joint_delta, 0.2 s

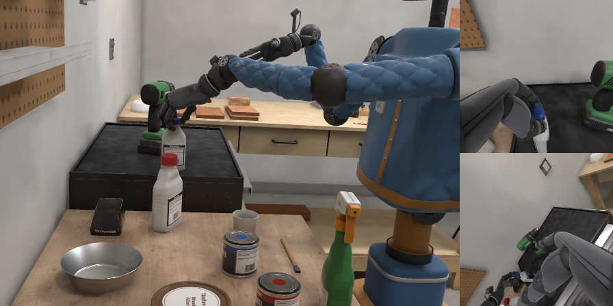R joints 12 41 39 136 72 -90 105, 419 -367 410, 56 81 -18, 70 -58 -43, 96, tips 17 -13 122, 29 106 124, 6 107 125, -18 107 121. L joints 81 -4 -79 52 41 -57 94, 681 -112 225, 17 -50 -85, -95 -31 -1, 25, tips 17 -24 123, 25 -65 125, 6 -66 125, -14 -58 121. Torso joints 467. Camera 688 1230 479, -12 -96 -25, -99 11 7

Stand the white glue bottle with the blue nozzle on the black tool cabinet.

L500500500499500500500502t500501500i500498500m500499500r500497500
